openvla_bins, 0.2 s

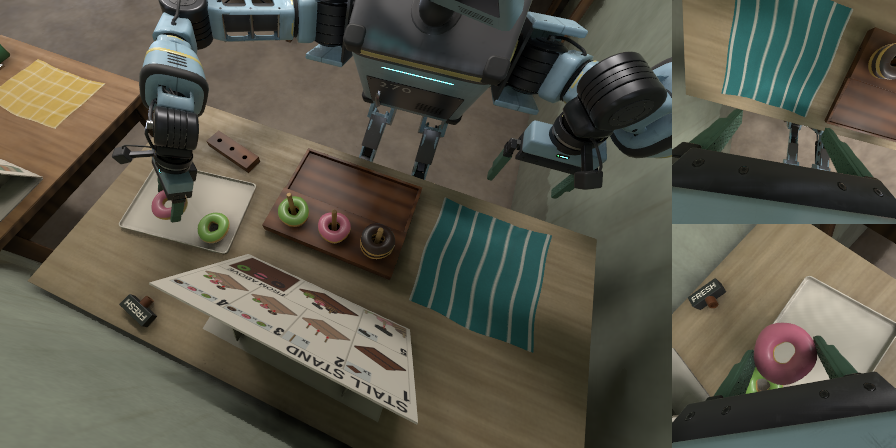R -385 -50 694, -43 61 67, -52 -77 36, 80. L 361 -80 573, 0 42 91, -94 -31 14, 110. Base. Camera 1509, 0 -42 -91

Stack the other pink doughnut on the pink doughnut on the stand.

154 119 114 128 122 116 180 128 128 128 128 128 128 255 128 128 128
